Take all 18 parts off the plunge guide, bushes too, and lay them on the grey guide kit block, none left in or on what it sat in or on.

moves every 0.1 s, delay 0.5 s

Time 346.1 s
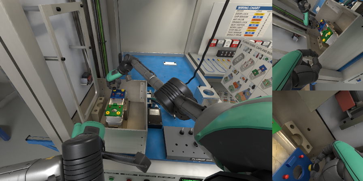C536 R470619409498597526400500494009t515529624i516561626m506545562r490543556l478541551e532569327 L469595300465593508502509400000t533422595i529390621m505460564r490463559l478462554e403555249 E464536

R500499503487542510500t500497500i500502500
R502499504481540516500t500499500i500503500m500500501r500500501l500500501
R503499503483541518500m500499505r500500503
R504500502488542518500m500498507r500499503l501498505
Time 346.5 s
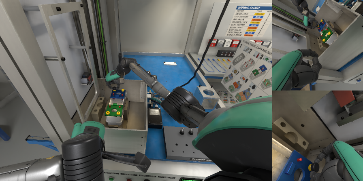C536 R471619409510596528405501530012t515527624i516564626m506545562r490542556l478541551e539578323 L469595300465593508502509400000t533422595i529390621m505460564r490463559l478462554e403555249 E464536

R504500500493543517500i499500500m500498507r500498507l501499503
R504500498496544517500m500498504r500500504l501497504e503517489
R503501497499545516500m500500502r500500504l501498503e500517487
R502501497501544515500m500500502r500500502
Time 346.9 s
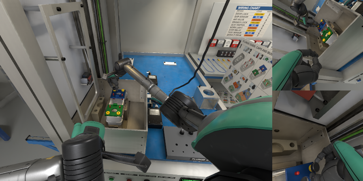C536 R471619409502600502440500580015t515525624i516567626m506545563r490542556l478541551e535579322 L469595300465593508502509400000t533422595i529390621m505460564r490463559l478462554e403555249 E464536

R500501497503538512500r500500502l500500502
R500501497503531508500m500501502r500500502
R500500498502518504500
Rr500499501l500501501
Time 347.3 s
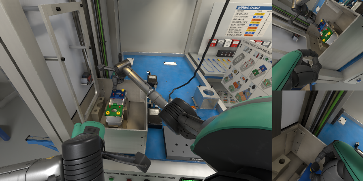C536 R471619409475597501502500600014t515525624i515568626m506542571r490541562l479539556e536586317 L469595300465593508502509400000t533422595i529390621m505460564r490463559l478462554e403555249 E464536

Rm500501501
R500500500500500500500m500501501
hold
Rt500503500i500495500
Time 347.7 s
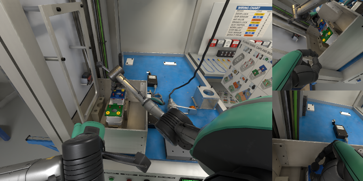C536 R472619408465591521552500586015t515525624i515568626m506542573r490541565l478538558e531590313 L469596300465593508502509400000t533422595i529390621m505460564r490463559l478462554e403555249 E464536

R500499500500499500500t500505500i500493500
R500499500500497499500t500505500i500493500
R500500500499496499500t500505500i500498499
R499500500499493498500t500504499i501493498
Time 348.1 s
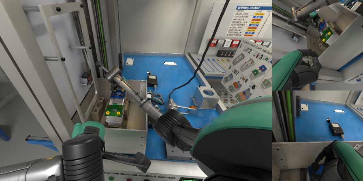C536 R471619409465591522553500585015t515525624i515567626m506543574r490540566l478539559e531590313 L469596300465593508502509400000t533422595i529390621m505460564r490463559l478462554e403555249 E464536

R499499501498484496500t501509497i502487496m500500498r500500498l501500498
R499499502497474493500t501514495i503481494m500500497r500500497
R498499503498465489500t501515495i503481493m500500497r500500497l501501497
R497499502499458486500i503482494m500500497r500500497
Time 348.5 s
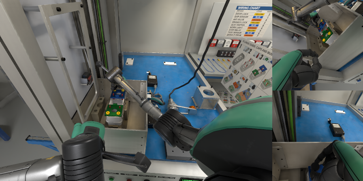C536 R471619409465591520550500586010t515529625i515564627m506544574r490540566l478539559e531590313 L469596300465593508502509400000t533422595i529390621m505460564r490463559l478462554e403555249 E464536

R497499501501455484500m500500497r500500497l501501498
R496499500504455483500m500500497r500500497l500500498
R496499498508456482500m500500497r500500497l500500498
R496500497511456483500
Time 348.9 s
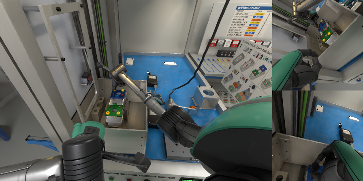C536 R471619409471596505516500599008t515530624i515562626m506544571r490540563l479539557e535587317 L469596300465593508502509400000t533422595i529390621m505460564r490463559l478462554e403555249 E464536

R497500497514456485500m500500497r500501497l500501498
R499500496515456488500
R500501497511455493500m500500497l500501498
R501501498506454498500
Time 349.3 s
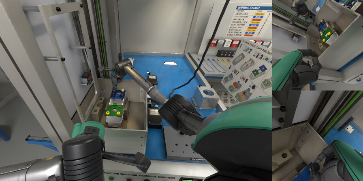C536 R471619409497600499451500587008t515530624i515562626m507544568r490540560l479540554e535579322 L469596300465593508502509400000t533422595i529390621m505460564r490463559l478462554e403555249 E464536

R502500499503460500500m500501498r500501499l500501499
R501500499503470500500
R501500499502483500500
Rr499502499
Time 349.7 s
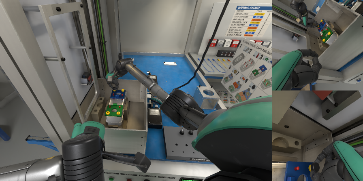C536 R470619409509598520408500538009t515529624i515561626m507544565r490541557l478541552e537576324 L469596300465593508502509400000t533422595i529390621m505460564r490463559l478462554e403555249 E464536

R500500500
hold
hold
R500499500501504500500t500512497i502487496
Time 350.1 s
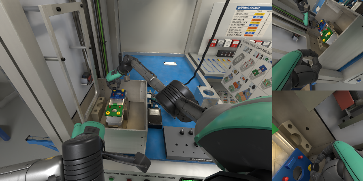C536 R471619409498597526400500494009t515529624i515561626m507545563r490542556l478542551e532569326 L469596300465593508502509400000t533422595i529390621m505460564r490463559l478462554e403555249 E464536

R499498500502509500500t500504499i501496499
R499499500505520499500t500499500i500501500
R499499500506531499500
R498499499502536500500t500499500i499502500
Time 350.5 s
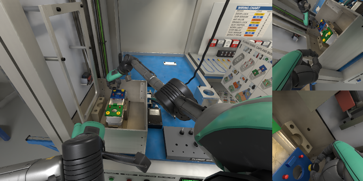C536 R470619409498597526400500493009t515529624i515561626m507545563r490543556l478542551e531569327 L469596300465593508502509400000t533422595i529390621m505460564r490463559l478462554e403555249 E464536

R498499500498537502500t500498500i499502500
R498499501495534504500t501497500i500503500
R499499502493528505500
R501500502495517503500t500501500i500503500m500501503r500499502l500500502
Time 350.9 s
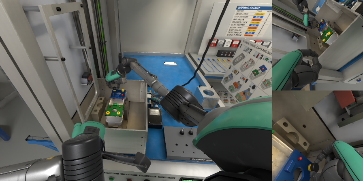C536 R470619409508595531402501522012t515527624i515563626m507545563r490543556l478542551e539577324 L469596300465593508502509400000t533422595i529390621m505460564r490463559l478462554e403555249 E464536

Rt500501500m500499506r500498506l501498505
Ri500501499m500499504r500498504l501497505
Rm500499506r501497504l501498505
Rt499503500i500495500m499499507r500499506l500499504
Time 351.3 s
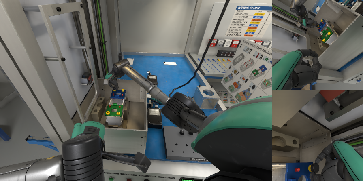C536 R470618409515597518425500566016t516525624i515566626m507545563r490543556l478542551e537579322 L469596300465593508502509400000t533422595i529390621m505460564r490463559l478462554e403555249 E464536

R500499499500499500500t500505500i500496500r500500505
R500499499500498499500i500495500
R501500499500496499500t500502500i500494500
R500499499500492500500t500502499i500497499
